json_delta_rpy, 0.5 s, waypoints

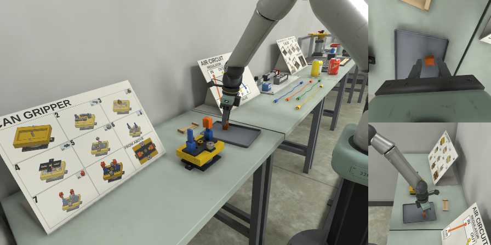R 81 -505 846, 5 -14 -99, -94 -35 0, 40. Camera 804 -42 1229, -65 -64 -41, -67 73 -8

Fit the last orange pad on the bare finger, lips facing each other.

{"arm": {"position": {"x": -0.3, "y": 0.2, "z": -21.7}, "rotation": {"roll": 0.0, "pitch": 0.0, "yaw": 0.4}}}
